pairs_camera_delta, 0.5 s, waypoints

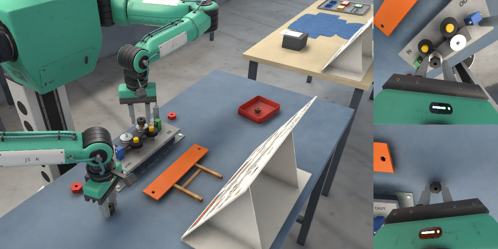R -207 221 887, 1 82 57, -34 54 -77, 28. L -148 -17 1067, 1 82 57, -99 7 -8, 36. Base. Camera 713, -1 -82 -57

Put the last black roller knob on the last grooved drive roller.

R: position x=+1 y=-84 z=-35 rotation rx=-0.1 ry=-9.1 rz=-6.4 grip=-12 | L: position x=+13 y=-55 z=-6 rotation rx=+0.0 ry=-9.0 rz=-6.3 grip=+6 | base forward=+0 left=+0 turn_left=+0.0
